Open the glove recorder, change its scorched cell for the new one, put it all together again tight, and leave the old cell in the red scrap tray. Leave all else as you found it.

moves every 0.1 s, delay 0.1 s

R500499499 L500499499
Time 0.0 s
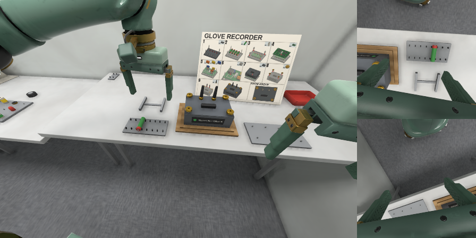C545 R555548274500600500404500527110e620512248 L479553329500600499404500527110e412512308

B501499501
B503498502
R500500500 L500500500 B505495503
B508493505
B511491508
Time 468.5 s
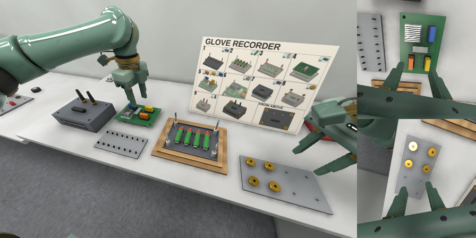C545 R570560283501600500475500597038e623505234 L460567346499600499538501592052e400524309

L488516507501491500500
L493523503500496500500
L498521501500499500500
L500515500
L500508499
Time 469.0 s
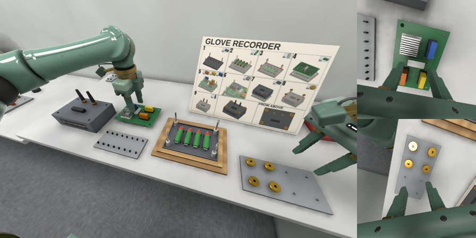C545 R570560283501600500475500597038e623505234 L456576349499600499528501596052e397529308

hold
hold
hold
L500501499
L500503499
L499506500
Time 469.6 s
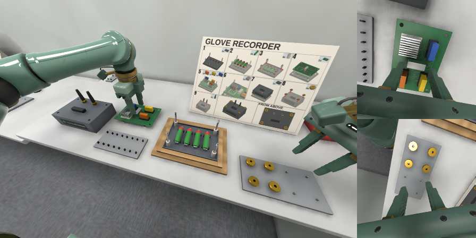C545 R570560283501600500475500597038e623505234 L456578349500600500528500596052e397530308

L499508500500499500503
L500510500
L500510499500500500497
L499507499
L500503499
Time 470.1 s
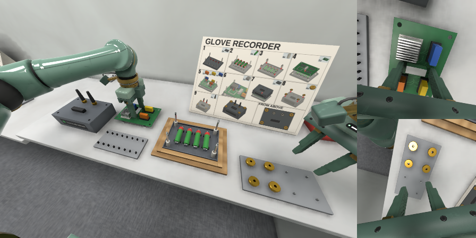C545 R570560283501600500475500597038e623505234 L456583349499600499527501596050e396533308

L500501499
hold
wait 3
L500499500500499500460
L500499500500499500460
L500500500500500500461
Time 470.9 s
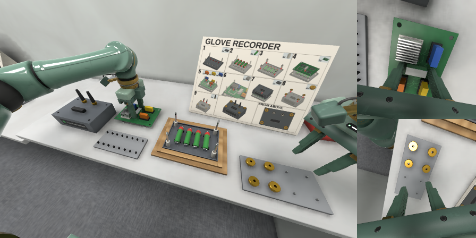C545 R570560283501600500475500597038e623505234 L456584349500600499527501596039e396533308

hold
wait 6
L500494499
L500487499
L500477499
L500471499
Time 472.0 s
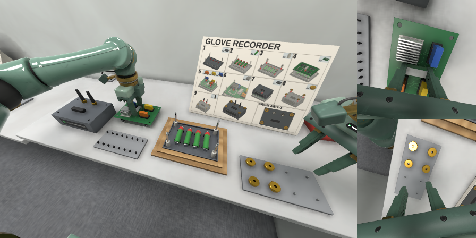C545 R570560283501600500475500597038e623505234 L456580349500600499527501596039e396532308

L502470497
L506473495
L512478491
L518483487
L521485484
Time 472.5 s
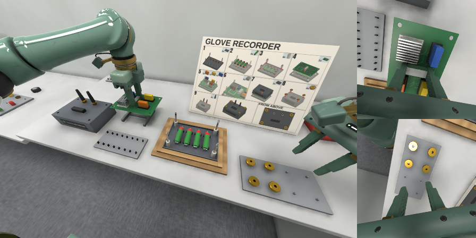C545 R570560283501600500475500597038e623505234 L461566345499600500526501596039e400523309

L522486483
L522488484
L523492484
L525496485
L526498485
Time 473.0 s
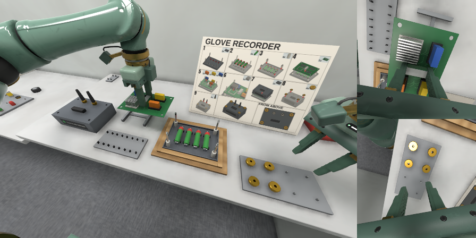C545 R570560283501600500475500597038e623505234 L472561337499600500527501596039e405518311

L526499484
L526499484
L525498484
L525498484
L525499484
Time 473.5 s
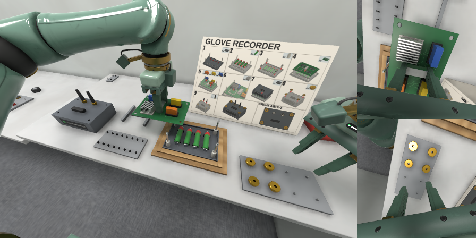C545 R570560283501600500475500597038e623505234 L488561328499600499527501596039e418514314

L526499484
L526499484
L526499484
L526499484e524499503
L525499484
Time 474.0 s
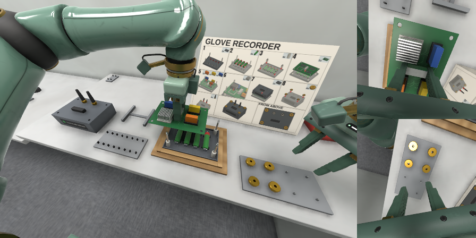C545 R570560283501600500475500597038e623505234 L503561320499600499526501596039e431511316

L523503486
L519506488
L511508493
L503509497
L500505499
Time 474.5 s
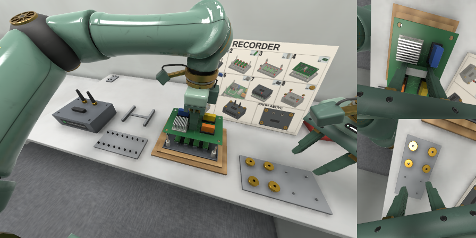C545 R570561284501600500475500597038e623505234 L511564315499600499527501596039e439512317

hold
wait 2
L499500500
L499502501
L499503500
L500503500
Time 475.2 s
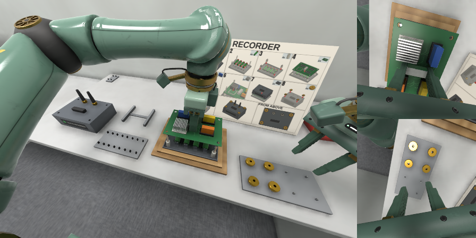C545 R570561284501600500475500597038e623505234 L511566315500600499527501596039e439514318

L500503500
L499503500
L499504499
L500504499
L500504499
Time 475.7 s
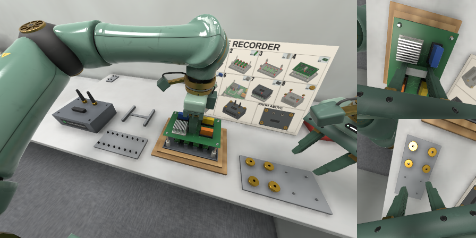C545 R570561284501600500475500597038e623505234 L511568315500600499527501596039e438515318

L500504499
L500503499
L500503499
L500503499
L499504500
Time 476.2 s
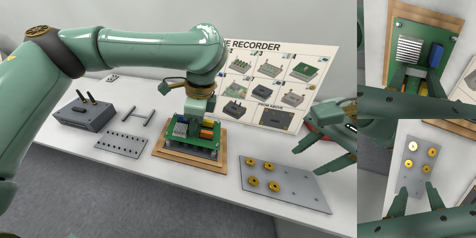C545 R570561283501600500475500597038e623505234 L511571315499600499527501596039e439517319

L499504500
L500503499
L500503499
L500504499
L500504500
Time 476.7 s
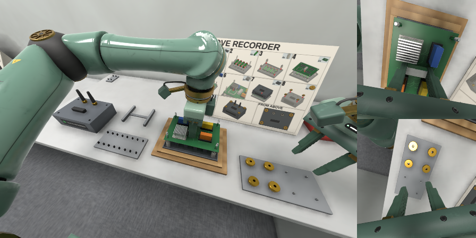C545 R570561283501600500475500597038e623505234 L511574315499600499527501596039e439519319

L500503500
L500503499
L500503499
L500504499
L499504499
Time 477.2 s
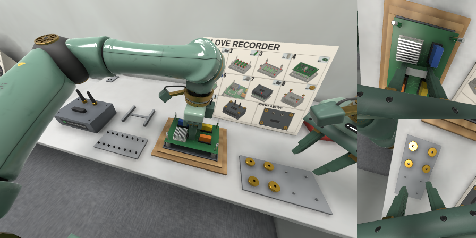C545 R570561284501600500475500597038e623505234 L511576315500600499527501596039e439520319

L499504500
L500503500
L500499499
hold
hold
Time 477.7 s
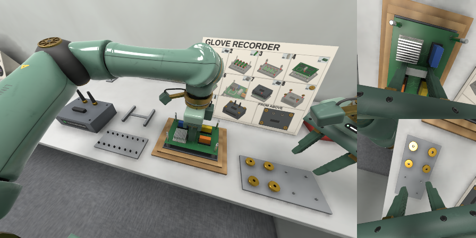C545 R570561284501600500475500597038e623505235 L511578315500600500527501596039e439522320

hold
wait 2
L500499500500500500514
L500499500500500500511
hold
hold
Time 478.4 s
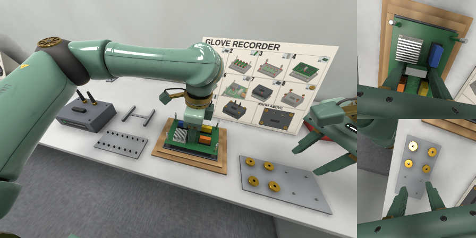C545 R570561284501600500475500597038e623505234 L511578315500600499527501596050e439521320

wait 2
L499492499
L499484499
L500473499
L499466500
L494468501
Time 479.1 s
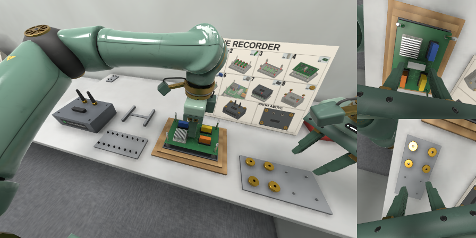C545 R570561284501600500475500597038e623505234 L511569315500600500527501596050e439517318

L486475502500500500503
L475485505
L467495507500500500493
L463499509
L462500508500500501491
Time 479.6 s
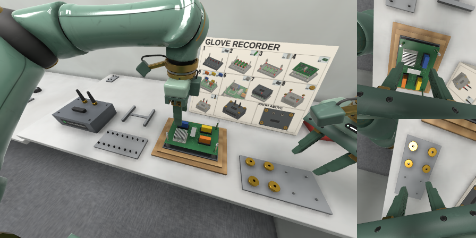C545 R570561284501600500475500597038e623505234 L499560318500600500527500596053e428511316

L462500508
L462500508
L462500508
L463500509500500501496
L463500508
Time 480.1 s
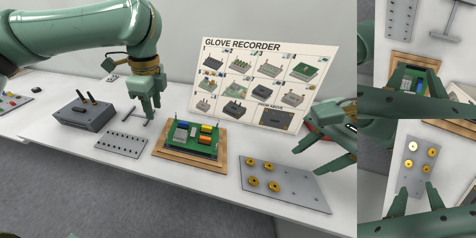C545 R570561284501600500475500597038e623505234 L476560324500600500527500596040e405514310

L463500508
L463499508
L463499509500500500496
L463499509
L462498508
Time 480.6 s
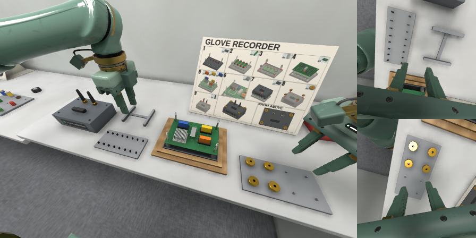C545 R570561284501600500475500597038e623505234 L457560328500600500527500596036e392518303

L462498508
L462499508500500501497
L463500509500500501507
L463500509
L463500509
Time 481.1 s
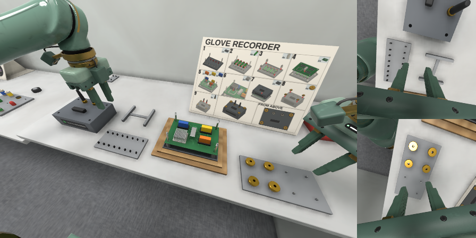C545 R570561284501600500475500597038e623505234 L436560333500600500527500596033e381523293

L463501508
L463501509
L462501510500500501503
L462502510
L464503510500500500496
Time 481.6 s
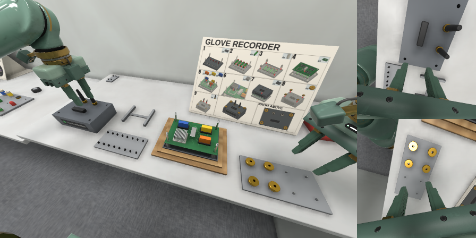C545 R570561284501600500475500597038e623505234 L413561339500600499527501596036e373528284

L467506509
L472510507501500501500
L483521504
L494529502
L499526501
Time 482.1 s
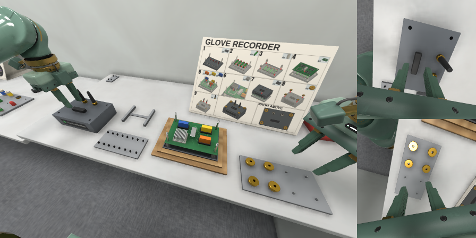C545 R570561284501600500475500597038e623505235 L401568342499600499527501596032e371531280

L500517500
L500508499
hold
hold
hold
L501499498500500500492
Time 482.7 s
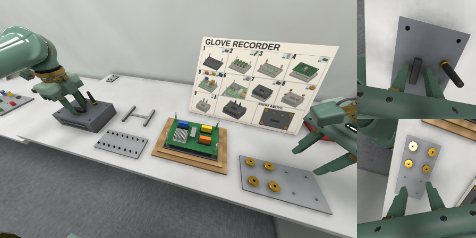C545 R570561284501600500475500597038e623505234 L401575342499600500527501596032e370533279

hold
L501500498
hold
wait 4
L500499500500500500476
hold
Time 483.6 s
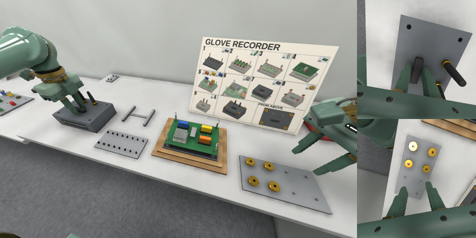C545 R570561284501600500475500597038e623505234 L402575342499600500527501596024e370533279

hold
hold
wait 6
L500491499
L500482499
L501472499
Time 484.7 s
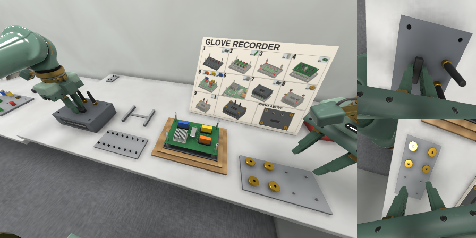C545 R570561284501600500475500597038e623505234 L402574342499600499527501596015e370533279

L504467499
L512470496
L521476494
L526481492
L529483491
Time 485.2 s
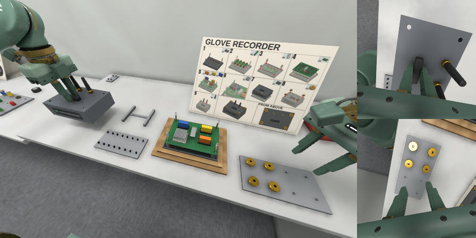C545 R570561284501600500475500597038e623505234 L407559340499600500527501596015e372529282

L531484491
Re500500500 L531484491e509484509
L531484490e509480506
L531484490e510478506
L531487490
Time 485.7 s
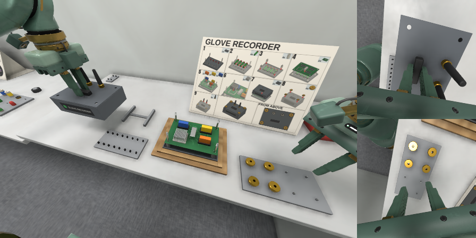C545 R570561283501600500475500597038e623505234 L424551335499600500527501596015e377521287

L532491490
L533495490
L534498490
L534499490
L534498490
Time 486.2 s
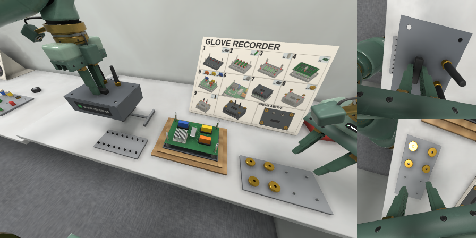C545 R570561283501600500475500597038e623505234 L442547330499600499527501596015e384513293

L534498489
L534499489
L534499490
L534498491
L534498491
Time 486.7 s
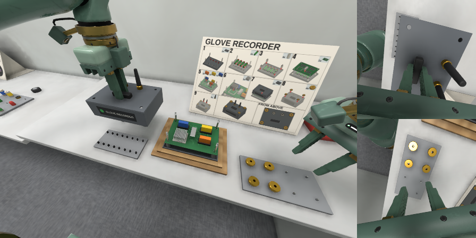C545 R570561283501600500475500597038e623505234 L461546325499600499527501596015e395507300

L533498491
L533499491
L534499490
L534499490
L534498490
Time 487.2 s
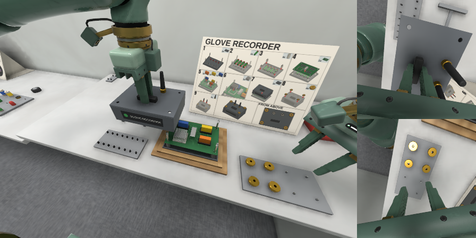C545 R570561283501600500475500597038e623505234 L479546320499600499527501596015e410502306

L534498490
L534499491e530498508
L534499490e530500507
L533499490
L532501491
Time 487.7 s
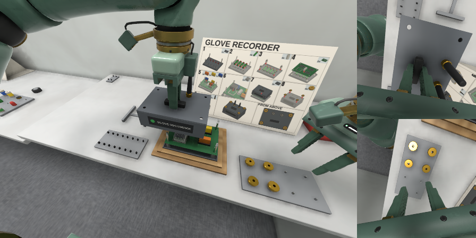C545 R570563281501600500475500597038e624507232 L501548312499600499527501596015e431501309

L528503492
L517509494
L507513498
L501509500
hold
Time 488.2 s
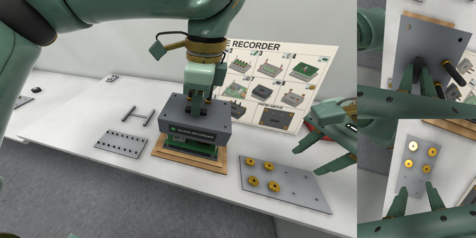C545 R570561284501600500475500597038e623505235 L510550311499600500527501596015e438500312

hold
hold
L500500500
L499502499
L499503499
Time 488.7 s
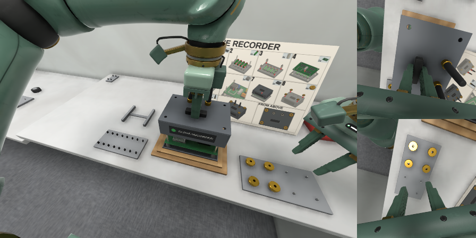C545 R570561283501600500475500597038e623505234 L510551311499600499527501596015e438501312

L499504500501499500500
L500504500
L500504499
L499504499
L499504499
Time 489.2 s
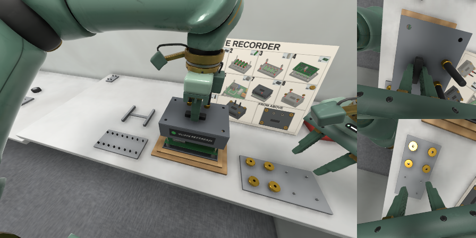C545 R570561283501600500475500597038e623505234 L510554311499600500526500596015e438502313

L500504499
L500504499
L500504499
L500504500
L500504500
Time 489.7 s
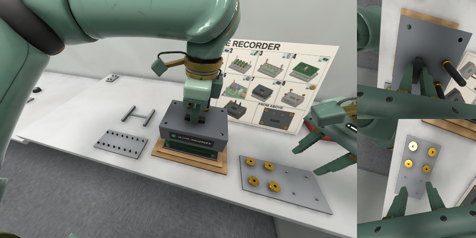C545 R570561283501600500475500597038e623505234 L510557311499600500526500597015e438504314

L500504499
L499504499
L499504499500500499500
L500504499
L500504499
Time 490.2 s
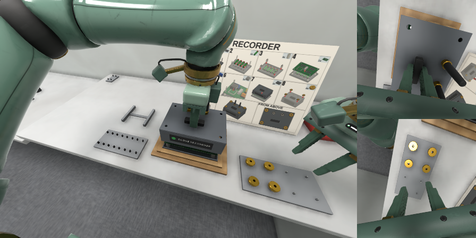C545 R570561283501600500475500597038e623505234 L510560311500600500526500596015e438506315

L500504500
L500504500
L499504499
L499504499
L500504500
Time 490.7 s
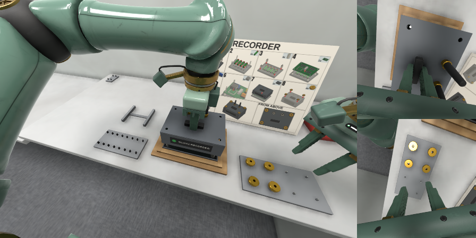C545 R570561283501600500475500597038e623505234 L510563311500600500526500596015e438508316

L500504500
L500504499
L500504499
L500504499
L500504499
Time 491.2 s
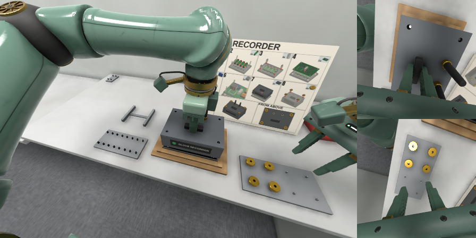C545 R570561283501600500475500597038e623505234 L510566311500600500526500596015e438510316

L500504499
L500504499
L500504499
L500504499
L500504499
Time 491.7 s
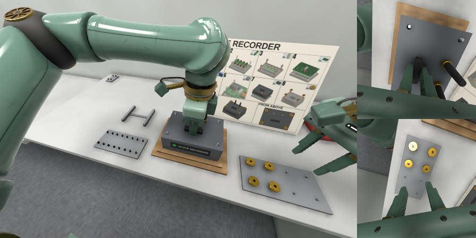C545 R570561283501600500475500597038e623505234 L510569311500600500527500596015e438511317

L500499499
hold
hold
hold
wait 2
L500499500500500500517
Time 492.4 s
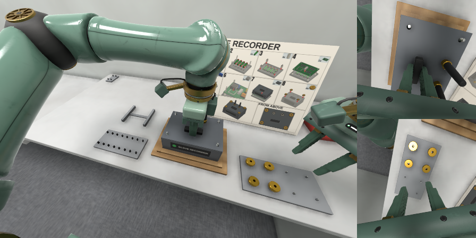C545 R570561283501600500475500597038e623505234 L510569311499600500527500596015e438511317

hold
hold
hold
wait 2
R496504497 L499493499
R492510494500500500503 L499485499
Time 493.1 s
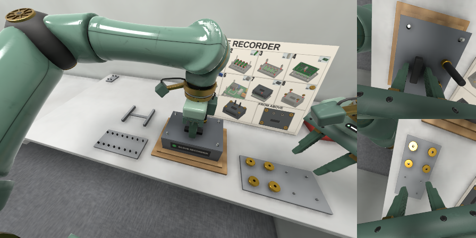C545 R570561283501600500475500597038e623505234 L510569311499600500527500596032e438511317

R487516490 L500476499
R484521488500500500495 L500470500
R485525489 L498468500
R488527491 L494472500
R493529494 L485482502
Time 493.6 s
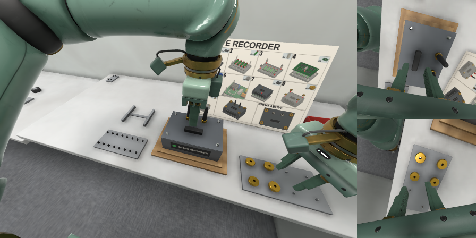C545 R562574278501600500475501597036e623510240 L509553311500600500527500596032e437502313

R498529497 L475491505
R500524499 L469496506
R500516500 L468498506
R500508500 L467499506
L466499506
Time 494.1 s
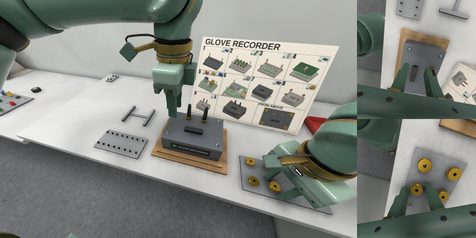C545 R562585277501600500475501597036e624515243 L495551314500600500527500596032e424502311

L467498506
L467498506
L467499506
L467499506
L467498506
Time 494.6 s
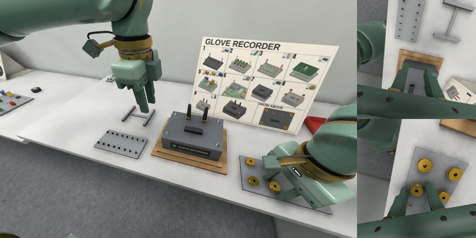C545 R562585277501600500475500597036e624516243 L476550318500600500527500596032e407505307

L467498506
L467498505
L467499505
L467499506
L467498507
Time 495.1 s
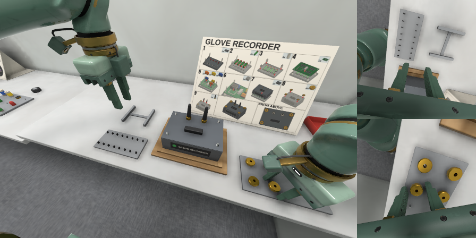C545 R562585277501600500475500597036e624516243 L458550321500600500527500596032e392510299

L467498506
L467498506
L467498506
L469498506
L476499504
